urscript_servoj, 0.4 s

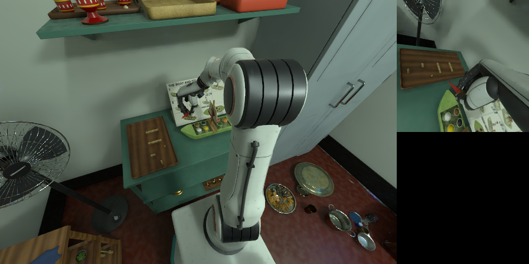R joints 17 11 105 25 60 -100, 611 -34 243, -1 -1 -100, 72 69 -1, 8, tips 22 51 176, 34 79 178, 9 80 178, -14 61 79, -31 60 72. Torso joints 505. Base. Camera 14 129 788, 61 -23 -76, -35 -94 0
servoj([0.2891, 0.1943, 1.8408, 0.4395, 1.0517, -1.7386])
rq_move(240)
set_thumb([0.022, 0.051, 0.176])
set_index([0.034, 0.079, 0.178])
set_middle([0.009, 0.080, 0.178])
set_ring([-0.014, 0.061, 0.079])
set_little([-0.031, 0.060, 0.072])
set_torso([0.505])
set_base([0.000, 0.000, 0.0000])

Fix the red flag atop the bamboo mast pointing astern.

servoj([0.3621, 0.1416, 1.7858, 0.3363, 1.0286, -1.4696])
rq_move(255)
set_thumb([0.023, 0.060, 0.174])
set_index([0.033, 0.075, 0.176])
set_middle([0.008, 0.075, 0.176])
set_ring([-0.015, 0.061, 0.079])
set_base([0.000, 0.000, -0.0002])
